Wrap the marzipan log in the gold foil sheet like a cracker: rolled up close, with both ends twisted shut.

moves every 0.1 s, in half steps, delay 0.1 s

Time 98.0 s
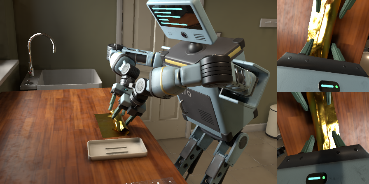C517 R476615544470580448415452477059e466558644 L482615521447579530585548522059e563542456

R496506498497500510500 L496506498497500510500
R496504500497500508500 L496504500497500508500
R498504500499500506500 L496502500499500506500
L498502500
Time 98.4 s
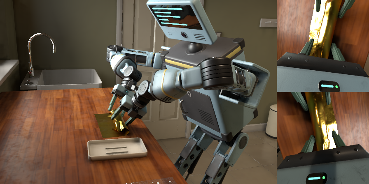C517 R476615544464576446419446478059e466559644 L481616521442576529581554521059e563544455

hold
hold
R502500500500500500497 L502502500500500500497
R504502500 L504502500e500494502
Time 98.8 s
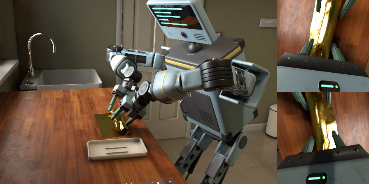C517 R476616544464576446419446478058e466559643 L481616521441576529581555521059e563544455

R504502500500500500497 L504500500500498500497
R504502502 L504498502500500500497
R502502502500500500497 L502502500
L500500498500500500497
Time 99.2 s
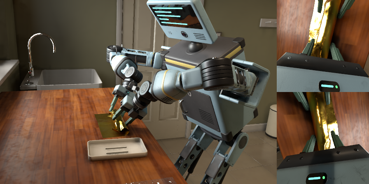C517 R476616544464576446419446478050e466559643 L482616521441576529581555522053e563543455

R500498500500500500497
L500500500500500500497
R500500500501500494497 L500500502501500494500
R498502500503500488500 L498500502503500488497
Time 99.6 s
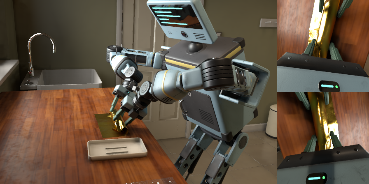C517 R477616544464576446419446478045e466559644 L482616521442576529581554522047e563543456

R498500500504500482497 L498500500504500482500
R498500500506500479500 L498500498504500478497
R500500500507500477500 L498498500507500477500
R500500500507500473500 L500500498507500473500
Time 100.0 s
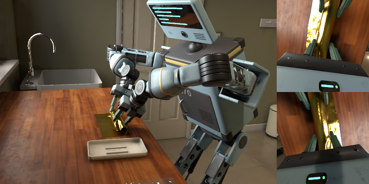C517 R476616544475582449412459476044e466558645 L482616521453582531588541523045e561541458

R500500500509500469500e500488500 L500500500507500471500
R498500500509500469500 L498500500509500469500e481520510
R500498500510500467500 L500498500510500467497
R500500500510500465500 L500498500508500465500
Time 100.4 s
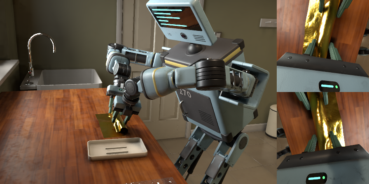C517 R476616544494589455405481475044e466556644 L482616521473589537595519525044e557545460

R502502502510500463500 L502502502510500463500
R500498500510500465500 L498498500510500465500
R500500500510500465500 L498500498510500467500
R500500500510500465500 L498500500510500467500
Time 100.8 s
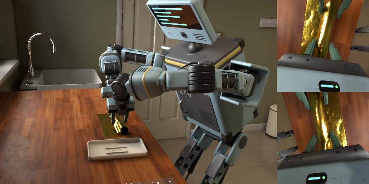C517 R476616544519590461404510475044e465559642 L482616521498590544596490525044e550552465

R500500500510498467500 L500500500508500467500
R500500500508500467500 L500500500508500467500
R500498500507500469500 L498500500507500471500
R500498500507500473500 L498500500507500473500
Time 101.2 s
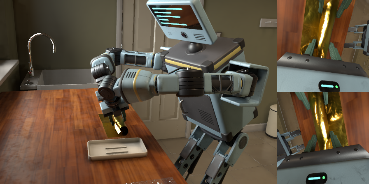C517 R476616544542584467410536476044e464564638 L482616521520584550590464524044e543558474

R500500498507500475500 L500500500507500475500
R502502498507498477500 L500500500506500479500
R502500500506498483500 L500500500504500482500
R502500502503500486500 L500500502502500484500
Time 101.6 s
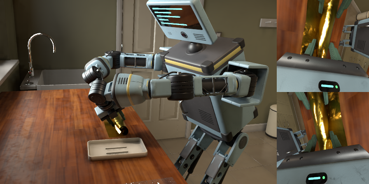C517 R476616544557577472418553478044e464567634 L482615521535577554583448521044e537563482

R502500500501500492500 L500500502501500492500
R500500500
hold
hold
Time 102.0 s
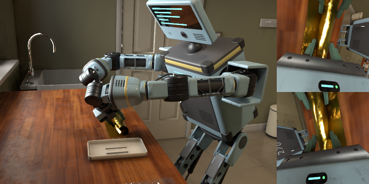C517 R476616544561574472421557478044e464568633 L482615521539574554580443521044e536565485

R500498500500500502517 L500498502500498502517
R498496500500500504500 L498496502500498504500
R498494500497500508500 L500494500497500508500
R498492500497500510500 L500494498497500510500
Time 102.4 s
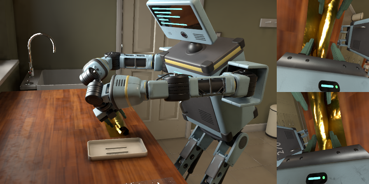C517 R476615544559576472419555478044e464567634 L481615521537575554581445521061e537563483

R498492500497500512500 L500494498497500512500
R498494500497500514500 L498496500497500514500
R498496500494500519500e502478516 L498496500496500520500
R500498500493500525500 L498496500493500525500
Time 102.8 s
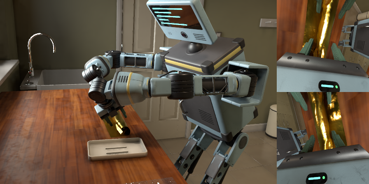C517 R475614544551580470414546477061e464564636 L481614521529580552586454523061e540559477

R502496500493500529500 L500494498491500529500e531464459
R504496500493500529500 L502496498493500529500
R504498500493500531500 L504496498493500531500
R502498500490500533500 L504496500490500533500
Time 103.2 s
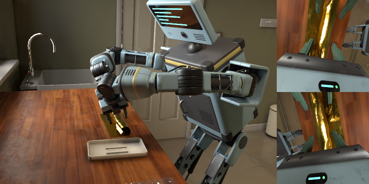C517 R476613544533588465406525475061e465559640 L481613521511588547594475525061e548552468

R502498500490500533500 L504498502490500533500
R502500502491500531500 L504500502492500533500e533472471
R502500500491500531500 L504500500493500531500
R504500500493500531500 L502502500493500531500
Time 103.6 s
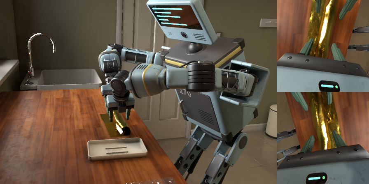C517 R476613544510590459404499474061e466555644 L482613521488590541597502526061e555546462

R504502500493500531500 L504504502493500531500
R504502500491500531500 L504502502491498531500
R504504502491500529500 L504502500491500529500
R502504502493500527500 L502502500493500527500e516466502
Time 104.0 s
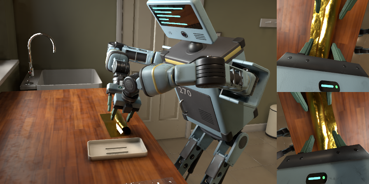C517 R477614544489587453407474474061e467554645 L483613522466587535593526525061e560541459

R500506500493502527500e499496492 L500504500493500527500
R498504498493500525500 L498504500493500525500
R496502500494500521500 L498502500494500519500
R494504499496500516500 L498502500496500516500e503504494
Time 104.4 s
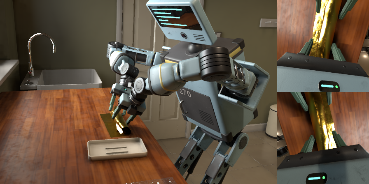C517 R477614544472581448414455477061e466555644 L483614522449581531586545523061e562535460

R496504500497500512500 L498506500497500512500
R496504498497500510500 L496506498497500510500e501526486
R498506500499500508500 L496508498499500508500
R498504500499500506500 L496504498499500506500
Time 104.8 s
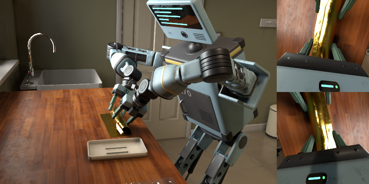C517 R476615544465577446418447478061e466556643 L482615522443577529582553522061e563540457

R498502500
hold
hold
R500500500500500500497 L500500500500500502497
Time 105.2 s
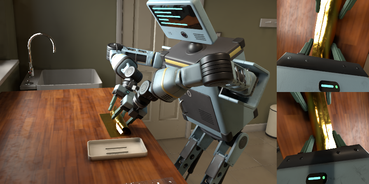C517 R476616544463576446419446478061e466556643 L482616522441576529581555522061e563540457

hold
R502502500500500500497 L502502500500500500497
R502502502 L502504500
R502502502500500500497 L502502500500500500497
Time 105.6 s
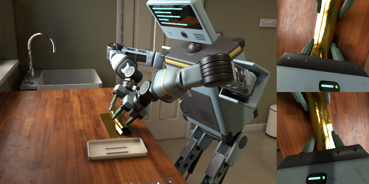C517 R476616544463576446419446478055e466556643 L482616522441575529581555522056e563541456

R500500500
R500500500500500500497 L500500500500500500497
L500500500500500498500
R500500500501500494497 L500502500501500494497
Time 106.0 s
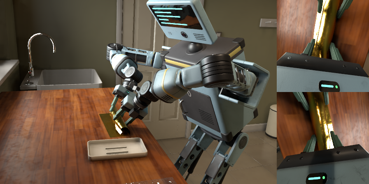C517 R476616544463576446419446478049e466556643 L483616522441575529581555522050e563541456

R500500500503500488500 L498500500503500488500
R500500500506500483497 L498498500504500482497
R500500500506500479500 L498498498504500478500
R500500500507500477497 L498500498507500477497
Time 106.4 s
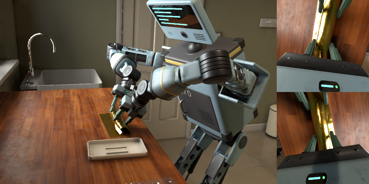C517 R476616544471581449414455477045e466555644 L482616521449581530586546523045e561537459

R500500500507500473500 L498502498507500473500
R500500500509500469500 L500500498507500471500
R498500502509500469500 L500500500509500469500
R498500500510498467500 L500500498510498467500e477524512
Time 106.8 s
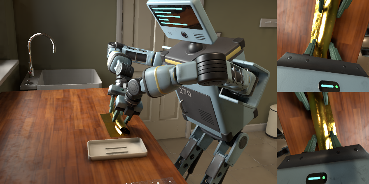C517 R476616544489588453406476475044e466555644 L482616521467588535594525525045e558543460

R500500500510498465500 L500500498508500465500
R500502500510500465500 L500500500508500465500
R500502500510500465500 L500500500510500465500
R500502500510500465500 L500502500510500465500
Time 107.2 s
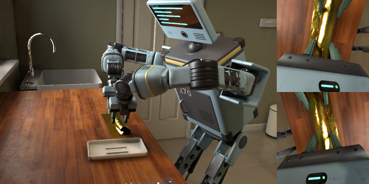C517 R476616544513590459403502474045e466557642 L482616521491590542597498526045e552549464

R500502500510500465500 L498502500510500465500
R498502500510500467500e496512481 L500502500508500467500
R498502500509500469500 L500502500507500469500
R500502502509500469500 L500502500507500469500
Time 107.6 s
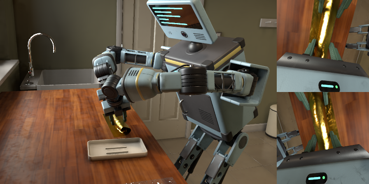C517 R476616544537586466408530475044e465560638 L482616521515586548592471525045e544555472

R500502502507500471500 L498500502507500471500
R498502502507500475500 L498500502507500475500
R498502500506500479500 L498500502506502479500
R500500500506500483500 L500500500504502482500
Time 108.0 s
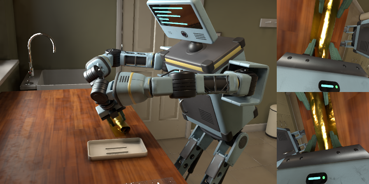C517 R476616544555578470416550477044e464564634 L482616521532578553584451522045e538562481

R500500500505500487500 L502500500503500486500
L502500500503500492500
R500500498500500498500
hold
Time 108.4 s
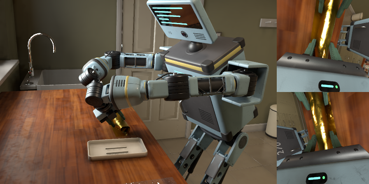C517 R476616544561574473421557478044e464566633 L482616521539574555579443521045e536564485

R500500500
hold
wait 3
R500498500500500502517 L500498500500500502516
R500496500499500506500 L498494500499500506500
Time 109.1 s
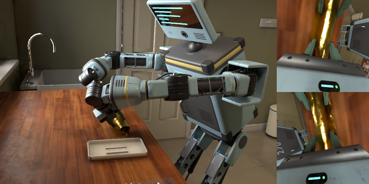C517 R476616544561574472421557478044e464566633 L482616521538574555580443521046e536564485

R500494500499500508500 L498492498497500508500
R500494500497500510500 L500492498497500508500
R500494502497500512500 L500494498497500510500
R500494500497500514500 L500496500496500516500
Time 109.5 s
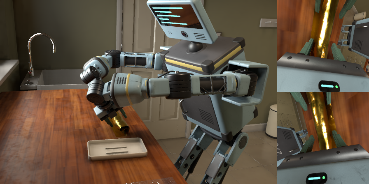C517 R475614544556578471417551477061e464564635 L482614521534577553583448522061e538561481

R498496500494500519500 L500496500496500522500
R500498500493500525500 L500496498493500525500
R502496500493500529500e504472521 L500496500493500527500e532462461
R504494498493500529500 L502496502493500529500
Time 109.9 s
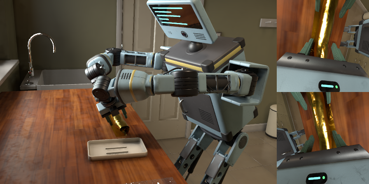C517 R475614544543584468410536476061e465559638 L481614521520584550590464524061e544554473

R504496500493500531500 L502496500491500531500
R504496500490500533500 L502496500490498533500
R504500500490500533500 L504500500492500533500
R504500502490500533500 L502498498492500533500
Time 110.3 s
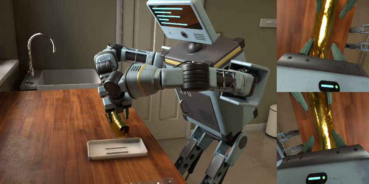C517 R476613544521590462404511474061e466555642 L482613521499590544596489526061e552547465

R502500502491500531500 L502498498491500531500
R502500500493500531500 L502500500491500531500
R504502500493500531500e504482504 L502502502493500531500
R504504500491500529500 L504502502493500529500e523468492
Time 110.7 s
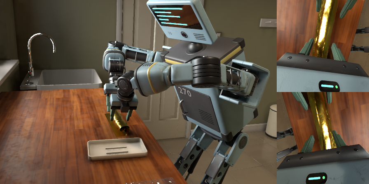C517 R477613544499590456404486474061e467552644 L482613521477590538596514525061e558542460

R504502500493500529500 L504504500493500529500
R502502500493500529500 L502502500493500529500
R500506502493500527500 L502504498493500527500
R498504500493500525500 L498502500493500525500e507476507
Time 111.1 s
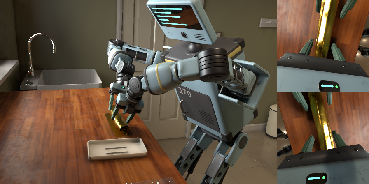C517 R478614544479585451410464475061e467551644 L483614521457584533590537524061e562534461

R498504500494500521500 L498504500494500519500e504494498
R496504500494500515500 L498504500494500515500
R496506500497500512500 L496506500497500512500
R496506500499500510500 L498508500497500510500
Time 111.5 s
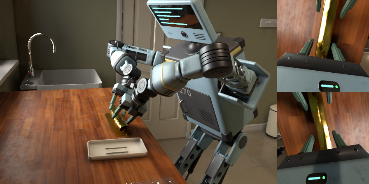C517 R477615544467578447416450478061e466553643 L483615521445578530584550522061e562534460

R496504498499500508500 L496504498499498508500
R496504498497500506500 L496502498499500506500
L498504500
hold
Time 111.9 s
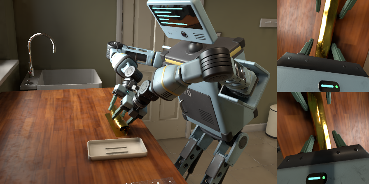C517 R476616544463576446419445478061e466554642 L482616521441576529581555521061e563537458

hold
R500500500
R500500500500500500497 L500500500500498500497
hold
R502502500500500500497 L502502500500500500497
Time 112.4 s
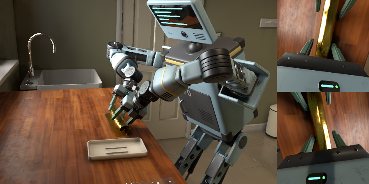C517 R476616544463576446419445478058e466554642 L482616521441576528581555522058e562537458

hold
R502502500500500500497 L502502500500500500497
hold
R500502502500500500497 L500500500500500500497
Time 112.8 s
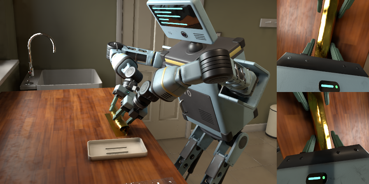C517 R476616544463576446419445478052e466555642 L482616521441576528581555522052e562538458

hold
R500500500500500498497 L500500500500500500497
R500500498503500494500 L500500500501500494500
R500498498503500488497 L498500500503500488497e495486512
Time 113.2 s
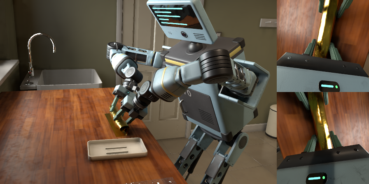C517 R476616544464576446419446478046e466554642 L483616521442576529581554522046e562537459

R498498500504500482500 L498500500504500482500e495496508
R498498500506500479497e504484504 L498498500506500479497e496502504
R500500500509500477500 L500500500507500477500
R500500500507500473500 L498500500507500473500
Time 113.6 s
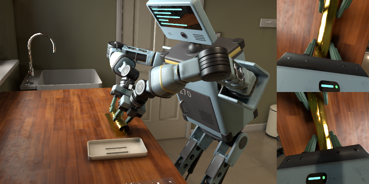C517 R476616544475583449412459476045e467552643 L482616521453582532588541524045e561537460

R500500500507500471500 L498502500507500471500
R498500502509500469500 L498500500509500469500
R500500502510500467500 L500500500510500467500
R500498502510500465500 L498498500510500465500
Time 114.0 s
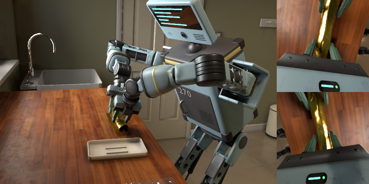C517 R476616544494589455405481475045e467552644 L482616521473589537595519525045e557544461

R500498502510500463500e497508492 L498498500510500465500
R500500502510500463500 L498498500510500465500
R500502502510500465500 L498500498508500465500
R500504502510500465500 L500502498508500465500
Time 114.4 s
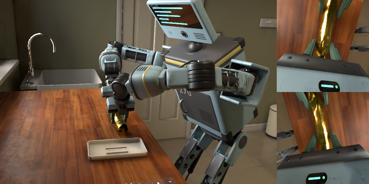C517 R476616544519590461404510475045e466555642 L482615521498590544596490525045e550551466

R498498502510498467500 L500498498508500467500
R498500502510498467500 L500500498507500469500
R500500500509500469500 L500500498507500471500
R500500500507500473500 L498500498507500473500
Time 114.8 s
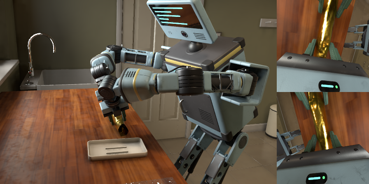C517 R476616544542584467410536475045e465560637 L482615521520584550590465524045e542557474

R500500500507500477500 L500500498507500475500
R500500502506500479500 L500500500504500478500e475518542
R500500500506500481500e498506484 L500500498504500482500
R502500500506500485500 L500500498503500486500
